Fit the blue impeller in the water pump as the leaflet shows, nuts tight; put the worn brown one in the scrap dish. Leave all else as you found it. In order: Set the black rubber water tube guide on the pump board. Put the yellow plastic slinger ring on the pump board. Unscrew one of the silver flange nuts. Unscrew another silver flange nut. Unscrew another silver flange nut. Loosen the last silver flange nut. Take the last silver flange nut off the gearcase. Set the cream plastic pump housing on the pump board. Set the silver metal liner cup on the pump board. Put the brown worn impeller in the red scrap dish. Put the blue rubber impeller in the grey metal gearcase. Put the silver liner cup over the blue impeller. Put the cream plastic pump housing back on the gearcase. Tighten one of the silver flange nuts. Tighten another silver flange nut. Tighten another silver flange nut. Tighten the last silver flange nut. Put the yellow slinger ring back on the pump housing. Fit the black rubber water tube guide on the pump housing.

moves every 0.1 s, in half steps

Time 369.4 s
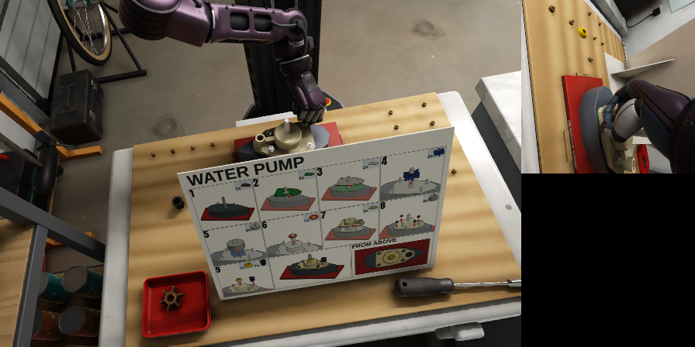C562 R506665365473593474570500429000t513532590i517540590m506537557r492535550l482534546e445591374

R522502476
R523502484t501507498i501497499
R519504506t501512496i501496498m500500499r500500499l500501499e524500494
R509504529t500512496i501498499m500500498r500500498l500501498e518500494
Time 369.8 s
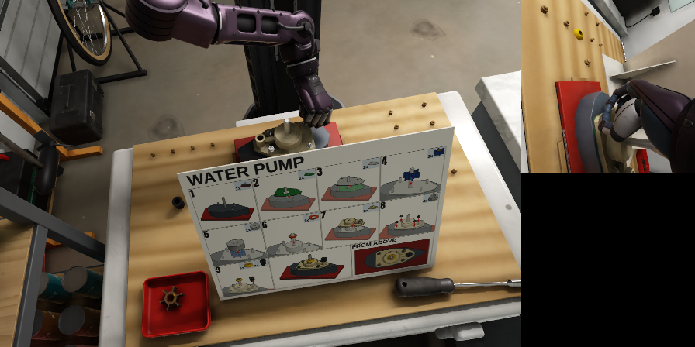C562 R510665363473593474569500428000t515532591i518540590m506537557r492535550l482534546e449590373

R484502548i499498498
R466498543i498497498m500500498r500501498l500501498
R459500516t501506497m500501498
R469500489t501505497r500501498
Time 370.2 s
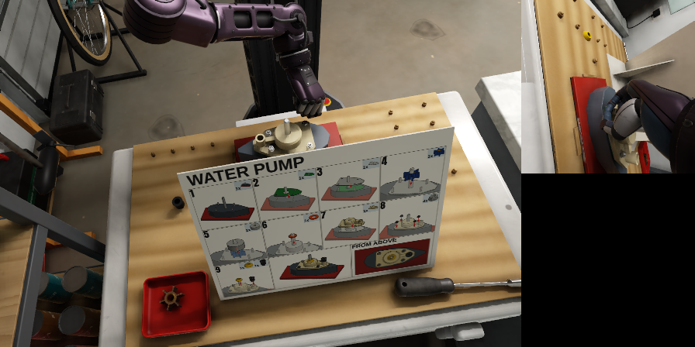C562 R505665370473593474569500428000t514534590i516542591m506537554r492536548l482535544e445591374

R490500477t500502499i500498499r499500500
R510500479m500499502r500499501l501499501
R518500474i500500499r500499502l501499502
R520502472m500499503r500499502
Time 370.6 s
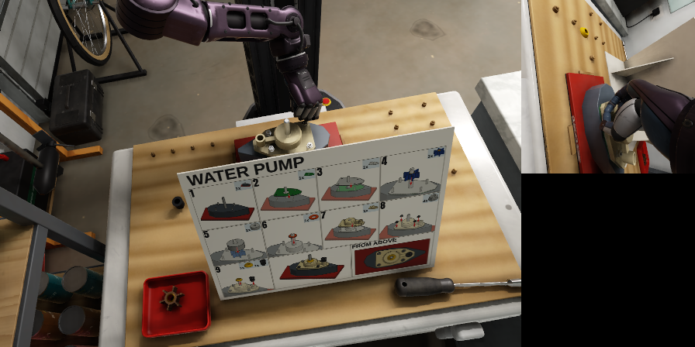C562 R505665367473593473570500428000t514533591i516541591m506537555r492535549l482534544e444591375

R518504474
R520502476r500500501
R522502476t500503499m500500501r500500501l500500501e526494494
R523502482t500506498i501497499
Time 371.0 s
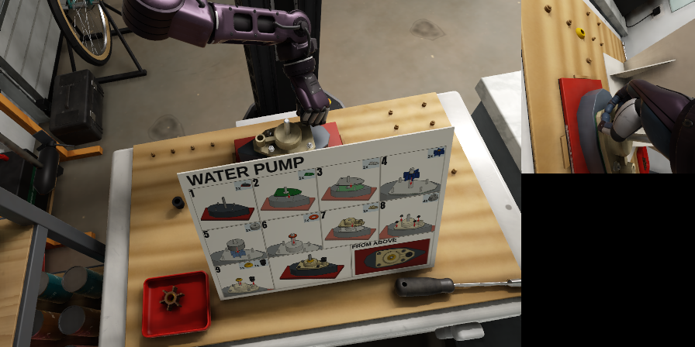C562 R508665364473593474570500428000t516531591i516542590m506537556r492535550l482534545e447590374

R517504507t499508497m500500499r500500499l500500499
R505500536m500500498r500501498
R482500552t500506497i500496498
R466498543m500500498r500501498l500501498
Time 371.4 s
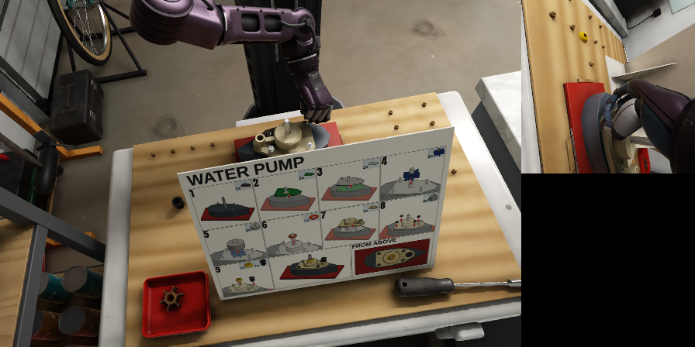C562 R509665367473593474569500428000t515534590i517542591m506537555r492536549l482534545e449591373

R461500515m500501498e459496512
R471500488t500503499i500498499r500500498
R490500477t500502499m500501500r500500501l501500501
R508500479i500499499m500500502r500499502l501499502
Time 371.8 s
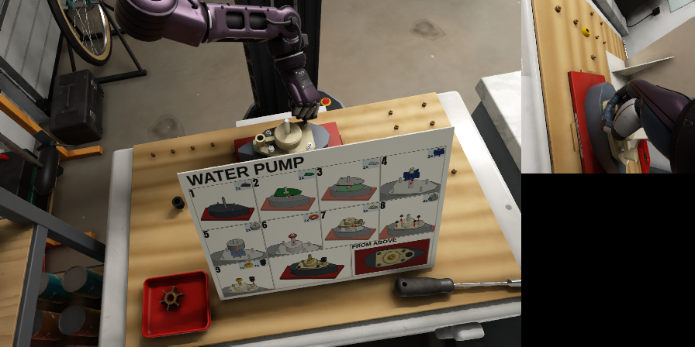C562 R503665368473593474570500428000t514533591i517541591m506538553r492536547l482535543e443591375

R516500475m500499503
R518502474r500499502
R518502476l500500501
R520502476m500500501
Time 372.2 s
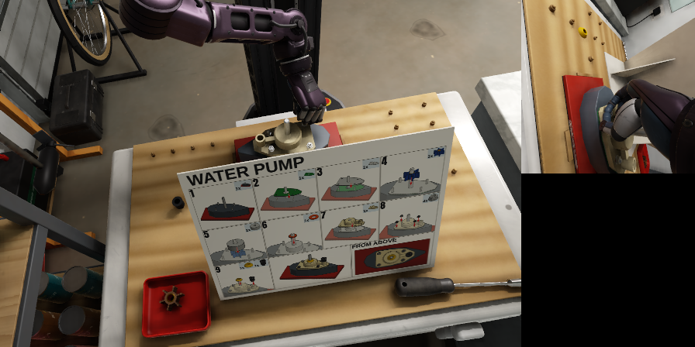C562 R506665365473593474570500428000t514532590i517541590m506537556r492535550l482534545e446590374

R522502474l500500501
R523502482t500506498i501497499
R517502507t499508497m500500499r500500499l500500499
R505502538i501496498m500500498r500501498l500500498
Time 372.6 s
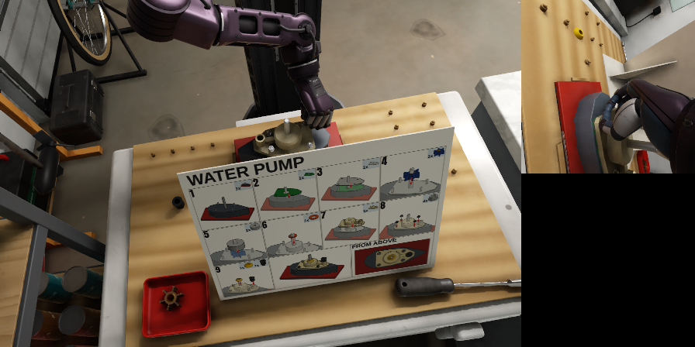C562 R510665363473593474569500428000t515533590i517542591m506537557r492535550l482534546e449590373

R484500552e500504500
R466500543m500500498r500501498l500501498
R461498513m500501498
R469500489t500503499i499498499r499501498
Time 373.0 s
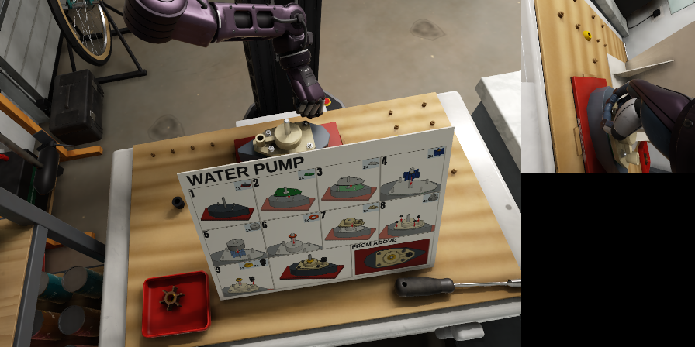C562 R505665370473593474569500428000t515534590i518542591m506537554r492536548l482535543e446591374

R490500477t500502499m500500501r499500500l501500501
R508500479i499499499r500499502l501499502
R518498476i500499499m500500503
R518500474i500500499r500499502
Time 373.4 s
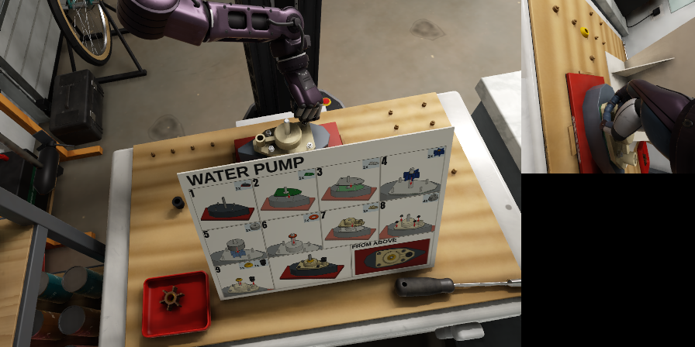C562 R505665367473593474570500428000t514533591i516542591m506537555r492535549l482534545e444591375

R518502476l500500501
R520500476r500500501l500500501
R524500474m500499501
R523502482t500506498i501496499
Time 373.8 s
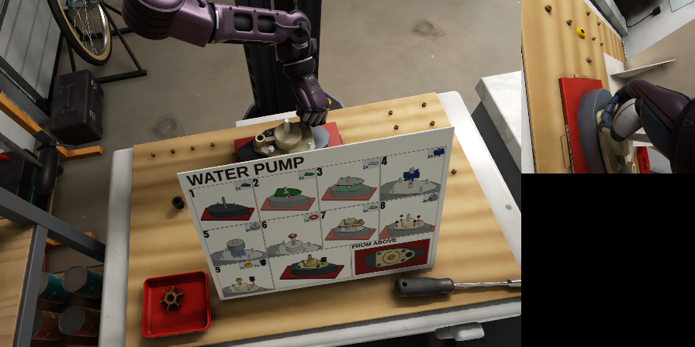C562 R508665364473593474570500428000t516531591i516542590m506537556r492535550l482534546e447590374

R517504507t499508496i501497498m500500499r500500499l500500499e524500494
R505502538t499506497i501496498m500500498r500501498l500500498e520500494
R484500552
R466498543m500500498r500501498l500501498
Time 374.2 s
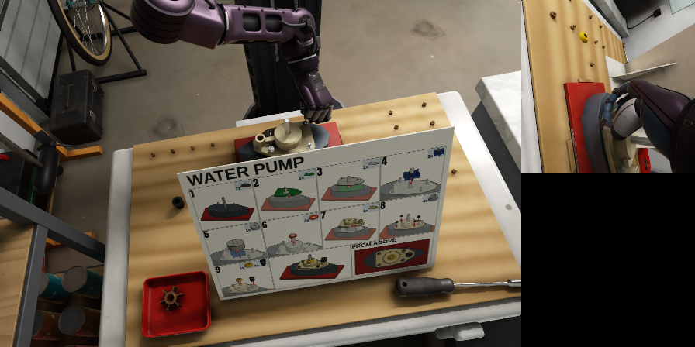C562 R509665368473593474569500428000t515534590i518542591m506537555r492536549l482534544e450590373

R461498513t500506498i499495498
R469500489t500505498i499496498m500501498r500500498
R490500477t500502499i499499499m500501499r499500500
R508500479m500500501r500499501l501499501
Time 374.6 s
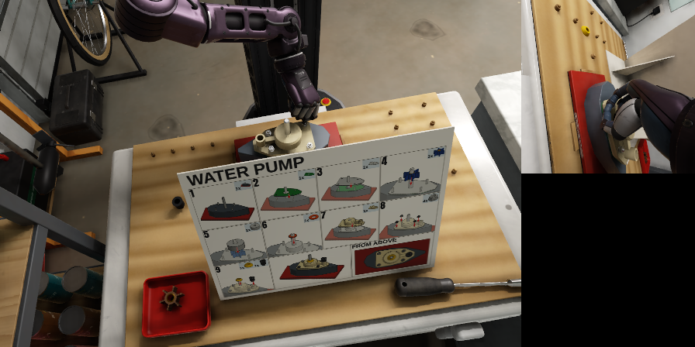C562 R503665368473593474570500428000t514534591i517541591m506538553r492536547l481535543e443591375

R518500478m500499503r500499502l501499502
R520502476r500499502
R520500476r500500502l500500502
R520500478
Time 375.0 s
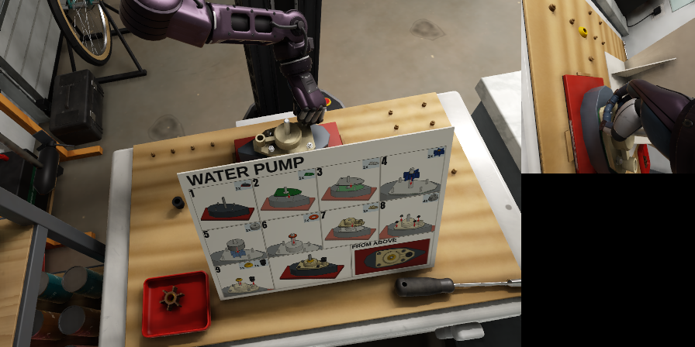C562 R506665365473593474570500428000t514532590i517541590m506537556r492535550l482534545e446590374

R522500478t500503499m500500501r500500501e522492494
R525502484t500508497i501496498
R520504504t500510496i500495498m500501499r500500498l500500499
R507502534i500497499m500500498l500501498
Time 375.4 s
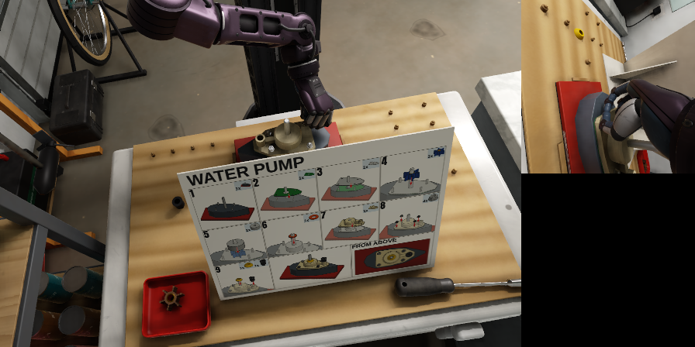C562 R510665363473593474569500428000t515533590i519541590m506537557r492535550l482534546e450590373

R484498548
R470498543m500500498r500501498l500501498
R472500526t501506498i499496498m500501498
R485500513t501504499i499499499
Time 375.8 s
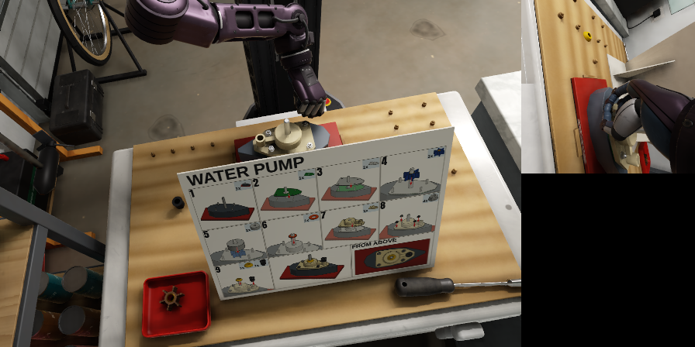C562 R506665370473593474569500428000t514534590i518541591m506537554r492536548l481535543e447592374

Rt501503499m499500500r500500501l501499501
Rt500502498m500499502r500499502l501499502
Ri499499499m500499503
R500500502r500499502
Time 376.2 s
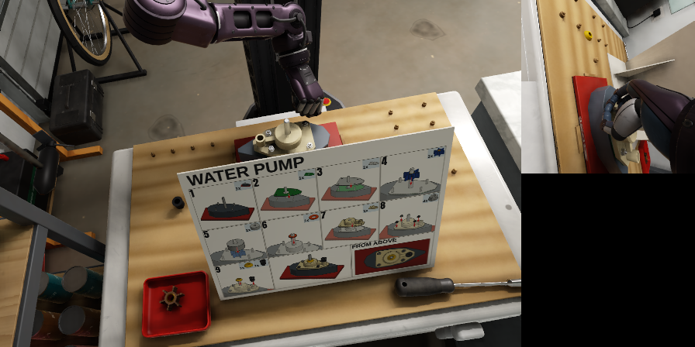C562 R505665371473593474569500428000t514533590i517542591m506537555r492535549l482534545e447592374

Rm500500502l500500501
R496500496e494492503
R485500485
R484500477
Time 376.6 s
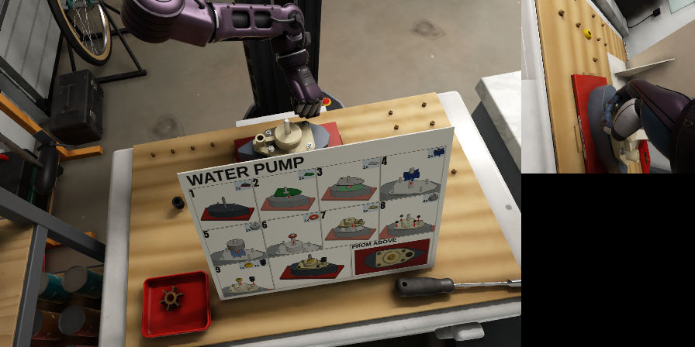C562 R504666370473593474569500428000t514533590i516543591m506537557r492535550l482534546e445591374

R496500478
R512498479
R520498474
R520502472
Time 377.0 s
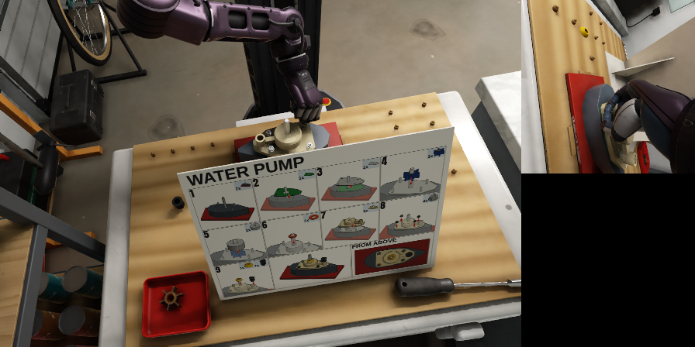C562 R505665366473593474570500428000t514533590i517541590m506537557r492535550l482534546e445590375

R518504476
R520502478500502500500
R522502478t500503499
R522502494t500508497i501496498
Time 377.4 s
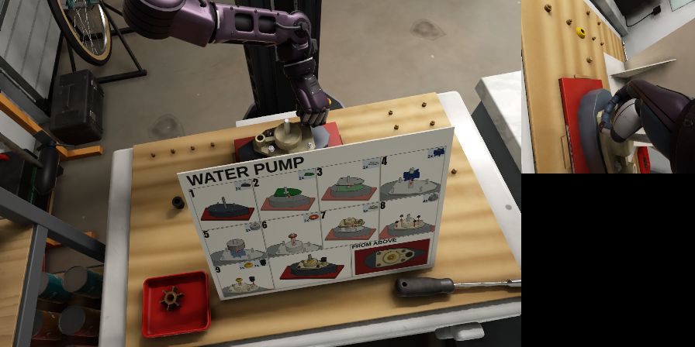C562 R508665364473593474569500428000t516530591i516541590m506537557r492535550l482534546e448590374

R514504521t499509497i501497499m500500498r500501499l500500499e526502494
R494502545r500501498l500501498
R472498551m500500498
R461498532m500500498r500501498l500501498
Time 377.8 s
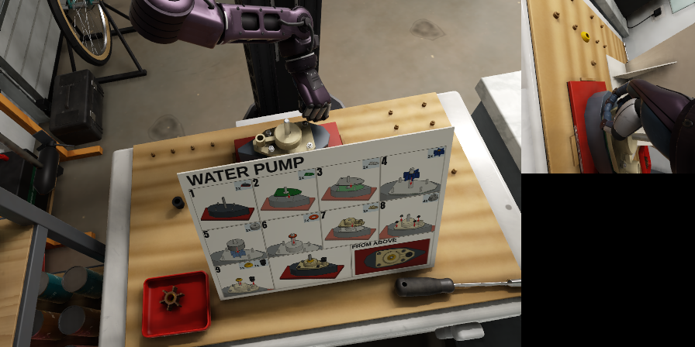C562 R508666369473593474569500428000t514534590i518542591m506537555r492536549l482535544e449591373

R464500501
R480500480t500503499i499498499m500501498r500500499
R500500476t500502499i499499499m500501500r500499501l501499501
R514500479m500500502l501499502
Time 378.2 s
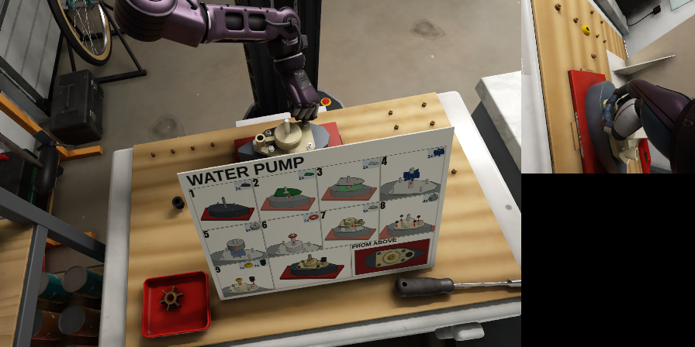C562 R503666368473593475569500428000t514533591i517541591m506538553r492536548l482535543e443591375

R520498476r500499502
R518500476m500499503l500499502e518488494
R518500476r500500502e518488494
R522500476
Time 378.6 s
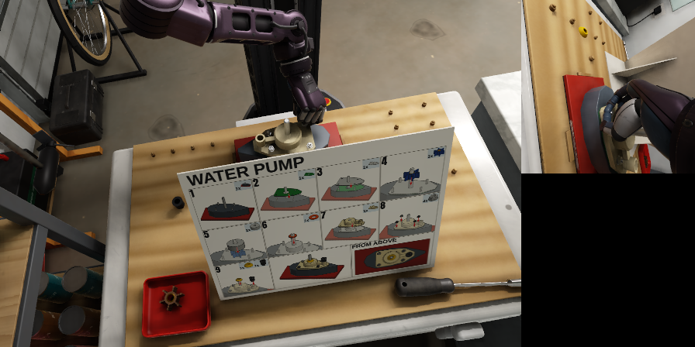C562 R506666365473593474570500428000t514532590i517541590m506537556r492535550l482534545e447589374

R524500476t501503499i501499499
R521502492t500508497i501496498
R514504519t499510496i500496498m500501498r500500498l500501499
R496502545t499507497i499497499m500500498l500501498
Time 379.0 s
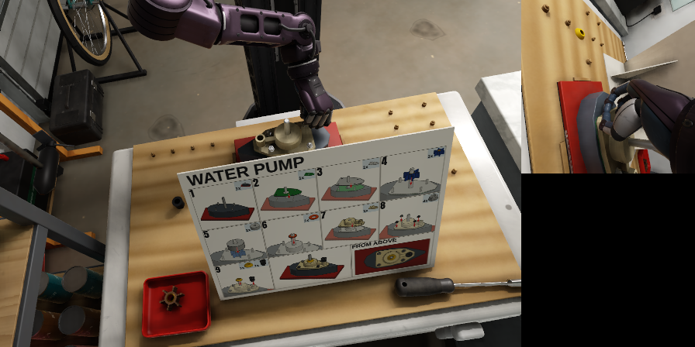C562 R510666364473593474569500428000t514533590i518541590m506537557r492535551l482534546e450590373

R474500550m500500498
R460500530m500500498r499501498l500501498
R464500499t502507497i501496497e459496514
R478500480t501506497m500501498
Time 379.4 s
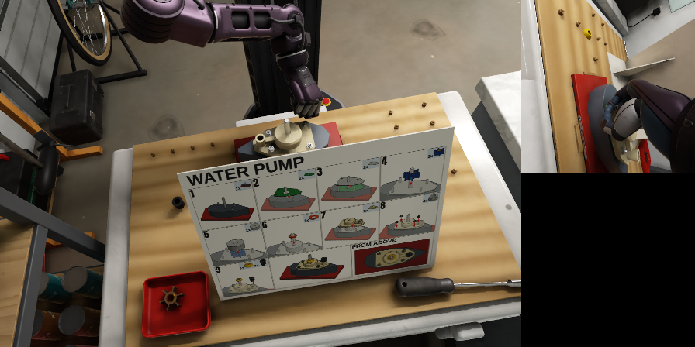C562 R504666370473593474569500428000t514533590i516542591m506537554r491536548l481535543e445591374

R500500478t501503499i501499499m500501500
R514498479m500500502r500499501l501499501
R520500474r500499502l501499502
R520502474m500499503
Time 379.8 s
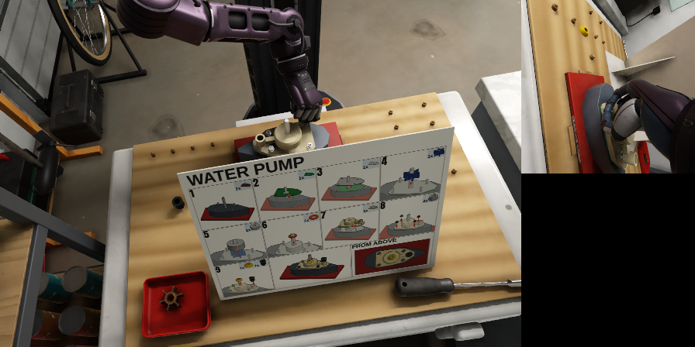C562 R505665366473593474569500428000t514533591i517541591m506537555r491535548l482534544e445590374

R520502478r500500502l500499502
R522500478t501503498i500501500
R522502478t501504498i500499499r500500501
R521502492t500509496i500496497m500500499r500500499l500501499
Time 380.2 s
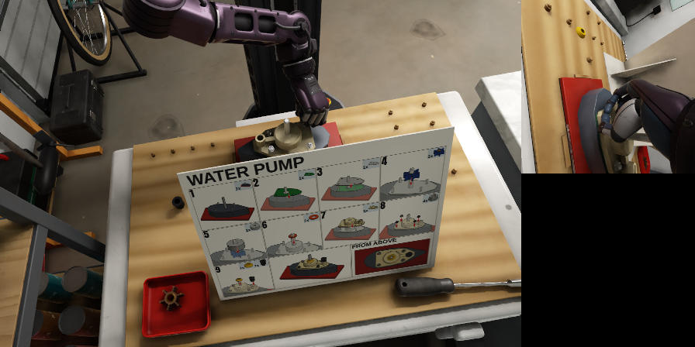C562 R508665364473593474569500428000t515528591i517541590m506537557r491535550l482533546e448589374

R516504519t500511496i500495498m500500498r500501498e524502494
R498504542i500497499l501501498
R474500550m500500498r500501498l500501498
R461498531m500501498
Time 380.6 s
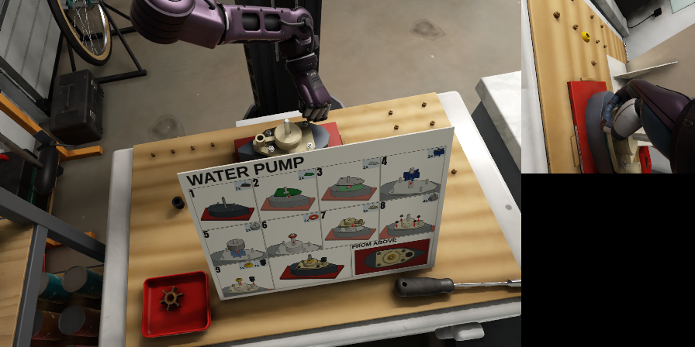C562 R508666369473593474569500428000t515533590i516542591m506537555r491536549l482535544e449591373

R462500501t501507498i501496498r500500498
R480500480t500504499i500498499
R502500476t500503499i500499499m500500501r500500501l501499501
R516498479m500499502r500499502l501499502
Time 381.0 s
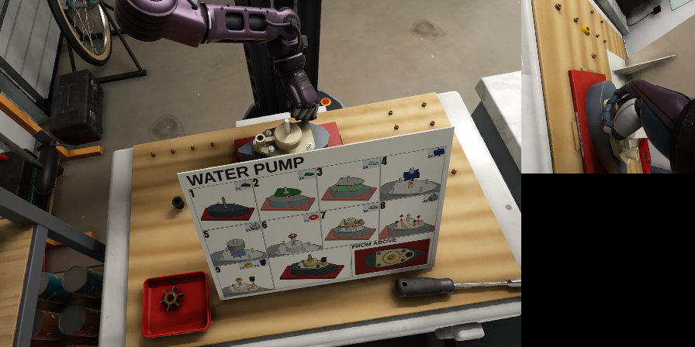C562 R503666368473593474569500428000t514533591i517541591m506538553r491536547l481535543e444591375

R520498476t500503498i500500499m500499503r500499503e516488495
R520500474
R518502476t500503498m500500502l500500501
R520500476r500500501
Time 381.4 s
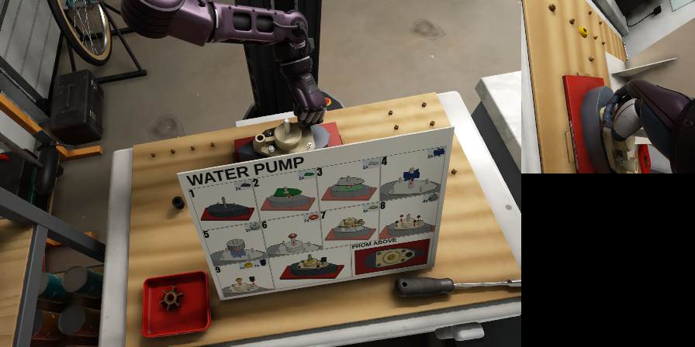C562 R507666365473593474569500428000t514532590i517541590m506537556r492535550l482534545e447589374

R522500478t500505498i500499499
R522502494t500509497i500495498m500500499r500500499
R516504519m500500498r500501498l500500499
R498504542i501497498l500501498
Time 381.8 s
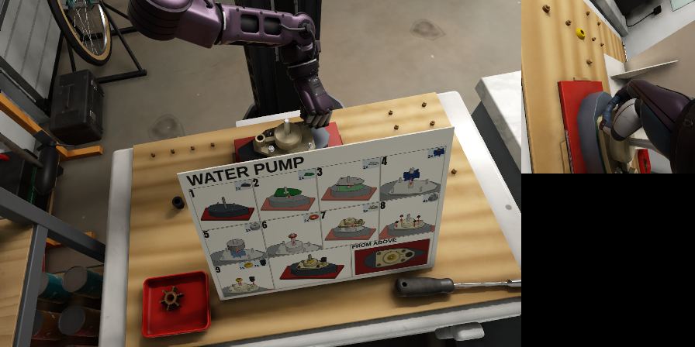C562 R510666364473593474569500428000t515533590i516542591m506537556r492535550l482534545e450590373

R474500550m500500498r500501498
R461498531t501507497i501496497m500500498e467504511
R462498501i500495498m500501498r500500498l500500499e457492514
R478500480t501505498i500496498r500500499
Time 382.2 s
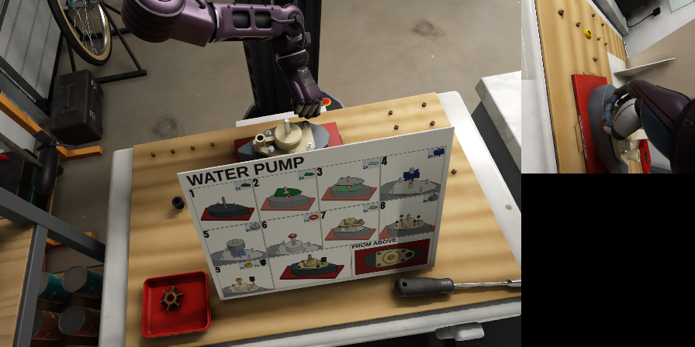C562 R504666370473593474569500428000t515534590i517542591m506537554r492536548l481535543e445590374

R500500476t500502499i500498499l501500500
R514500479i500499499m500499502r500499502l501499501
R520502476m500499503l501499502
R520504476t500503498r500499503
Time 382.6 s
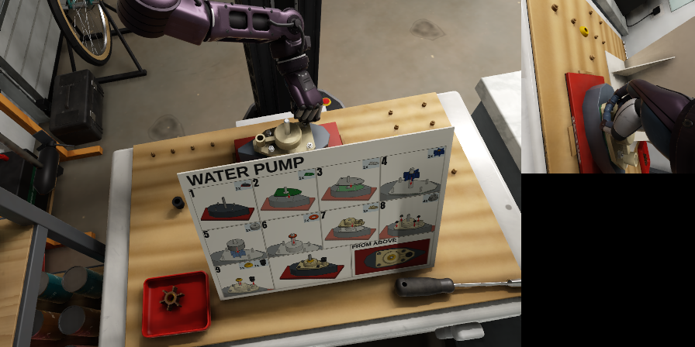C562 R505665366473593474570500428000t514533591i517542591m506537555r492535549l482534544e445590374

R518502476m500500502l500500502
R520500476i500501500l500500501
R524500476t500504499
R522502494t500507498i501497499m500500501
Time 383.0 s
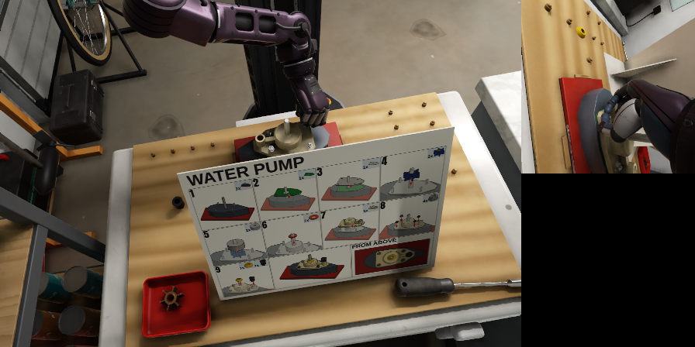C562 R508665364473593474569500428000t516529591i517542590m506537556r492535550l482534546e448589373

R516504521t499510496m500500499r500500499l500500499e526504494
R498502544i500496498m500500498r500501498e512506497
R476498546l500501498e488502503
R469498535m500500498r500501498
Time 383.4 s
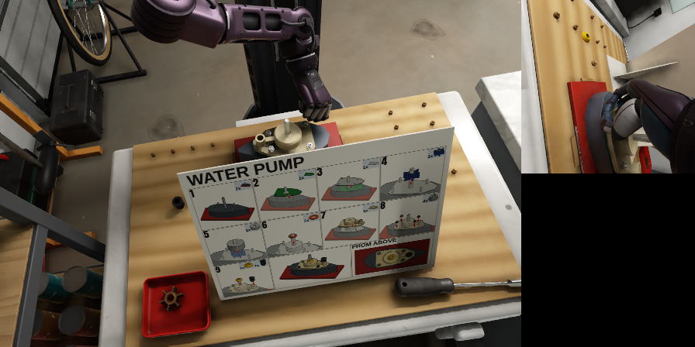C562 R508666369473593474569500428000t514534590i517542591m506537555r492535549l482534544e450590373

R477500518m500501498
R491500509t501503499i501498499r500501498l500500499
Rm500500501r500500501l501500500
Ri500499499m500499502r500499502l501499501
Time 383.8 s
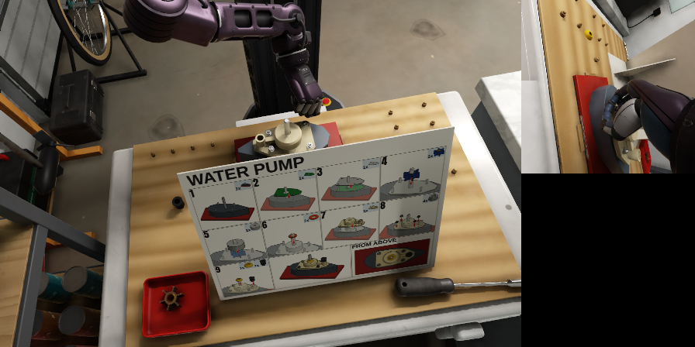C562 R505666371473593474569500428000t515534590i517542591m506538553r492536547l482535543e447590374

Rm500499503l501499502
Rt500502498r500499502l500499502
R500500498
R493500489i501498499m500500501l500500501
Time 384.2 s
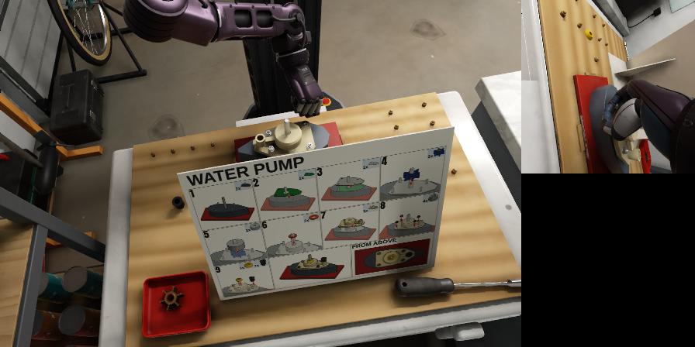C562 R505666371473593474569500428000t514534590i516543591m506537556r492535550l482534545e447590374

R486500477t500502499
R492500477
R506498479
R516500479
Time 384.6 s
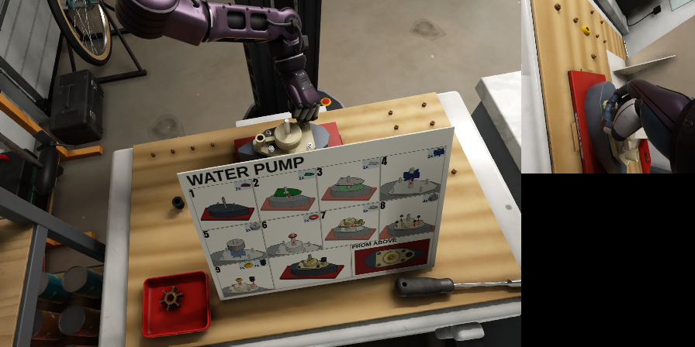C562 R504666368473593474569500428000t514533590i517541590m506537557r492535550l482534546e444590375

R520500476
R520502478
R520502478i500501500
R522502476
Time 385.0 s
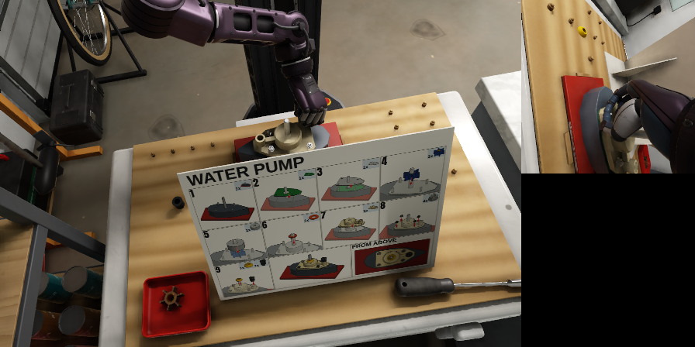C562 R507666364473593474569500428000t515531590i517541590m506537557r492535550l482534546e447589374

R523502484t500506498i500497499
R519504506t500511496i500495498m500500499r500500499l500500499e524500494
R511506529t501513495i500495498m500500498r500501498l500501498e522502494
R488504545i500498499
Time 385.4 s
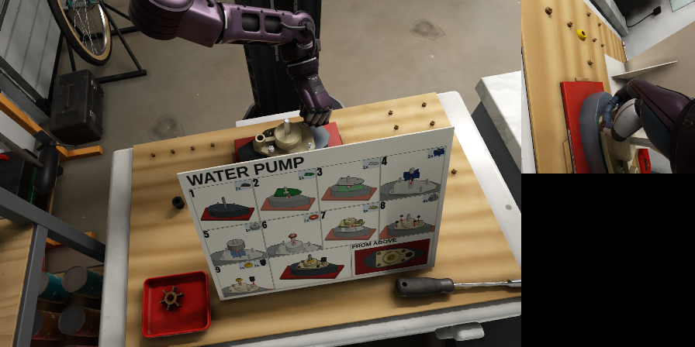C562 R510666365473593474569500428000t514532590i516541590m506537556r492535550l482534545e451589373

R466500543t501507497m500500498r500501498l500501498
R459498518m500501498
R469498489r499501499
R490500477t501503499i501499500r499500500
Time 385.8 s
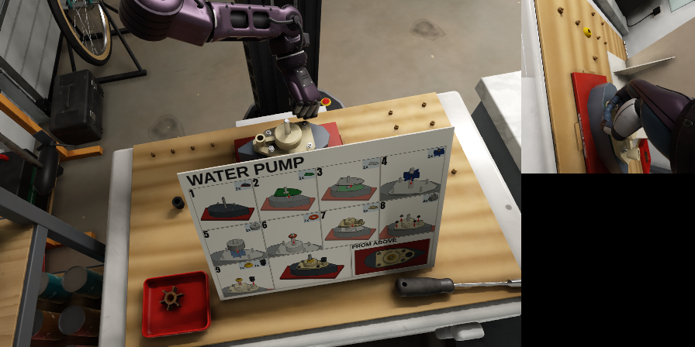C562 R503666369473593474569500428000t514533590i516542591m506538554r492536548l482535543e445590374

R508500477m500500501r500499501l501499501
R520500478m500499502r500499502l501499502
R522502474t500503498i500501499m500499503r500499502
R522502476l500500502
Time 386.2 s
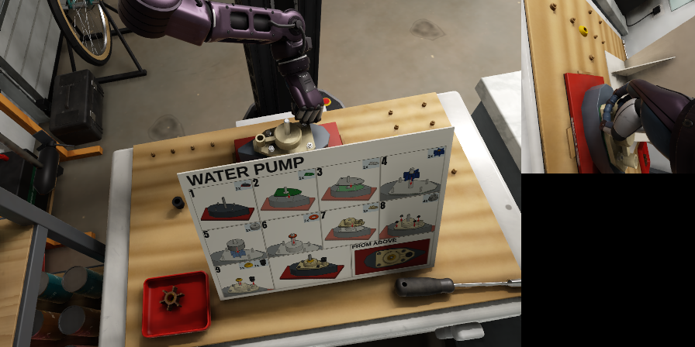C562 R505666366473593474569500428000t514532591i517541590m506537555r492535549l482534545e446589374

R520502478r500500501l500500501
R522500478r500500501
R523502484t501508497i501496498e524492494
R519504506t501511496m500500499r500500499l500500499
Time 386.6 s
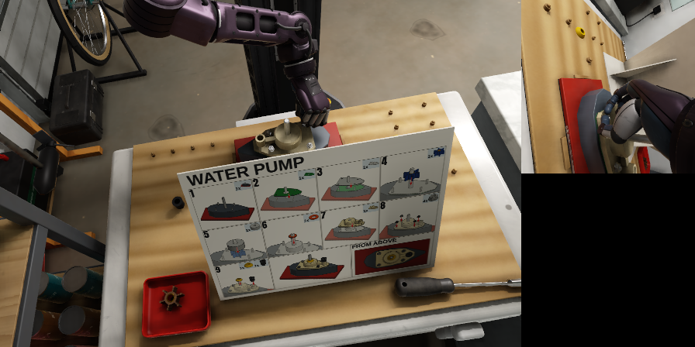C562 R508665364473593474569500428000t514526592i518541590m506537556r492535551l482534546e449589373

R513506529t501513495i500496498m500500498r500500498l500501498
R490506543i498500501
R465500541t501507497i498499500m500500498r500501498
R457498518m500501498l500500499
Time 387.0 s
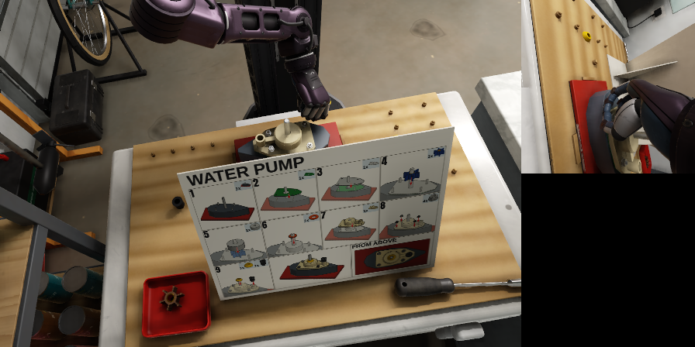C562 R507666369473593474569500428000t514533590i518541591m506537554r492535549l482535544e449590373

R469498491t501504499i499499499r500501498l500500499
R492500477t501503499m500500501r500500501l501500500
R510498477m500500502l501499502e502488500
R518498478t501503498i500499499m500499503r500499502
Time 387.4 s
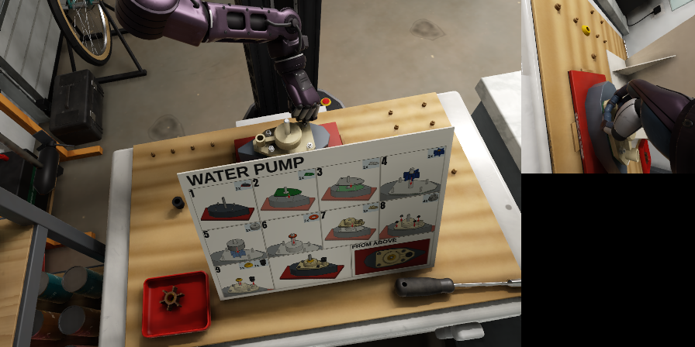C562 R504666368473593474569500428000t514533591i517541591m506537554r492536548l482535544e445590375

R520500474r500499502
R518504476m500500502l500500501
R520502478t501503499
R522502476i500501500l500500501
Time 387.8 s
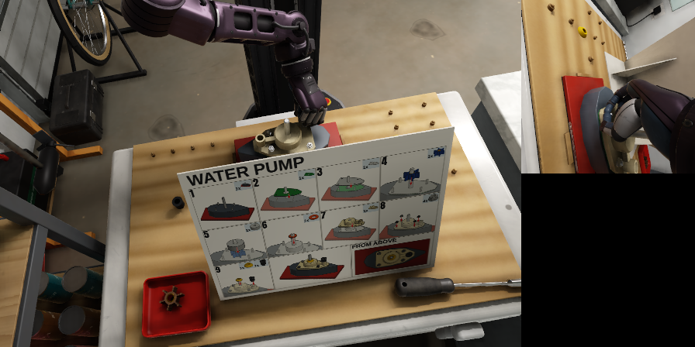C562 R507666365473593474569500428000t514531590i517541590m506537557r492535550l482534545e448589374

R523502484t501506498i501497499
R519504506t501511496i501495498m500500499r500500499l500500499
R513506529m500500498r500501498
R493506539t502512495i500499499l500501498e508506499
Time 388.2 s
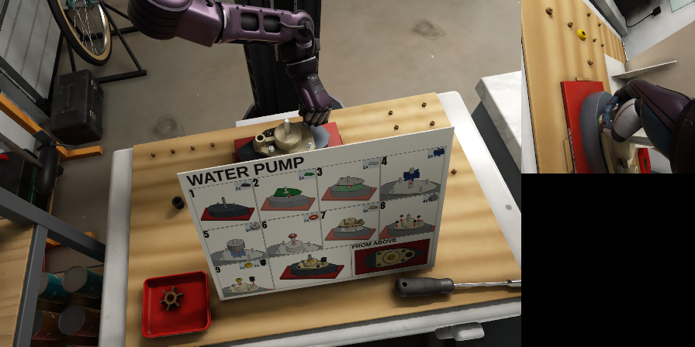C562 R509666366473593474569500428000t514531591i516540590m506537556r492535550l482534545e451589373

R473500538m500500498r500501498e486502505
R470496529t501508497m500500498l500501498
R481498516t501504498i500499499r500501498
Rt501503499i499499500m499500500r500500501l501500500
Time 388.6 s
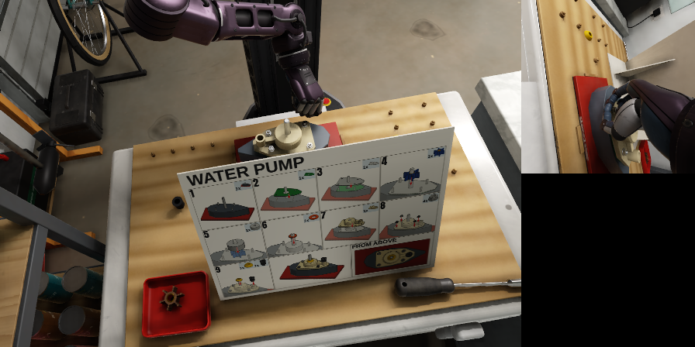C562 R505666371473593474569500428000t514534591i518542591m506537554r492536548l481535543e448590373

Rm500500502r500499502l501499502
hold
Ri500499499m500500502r500499502l500499502
Rt501503498m500500502
R496498496
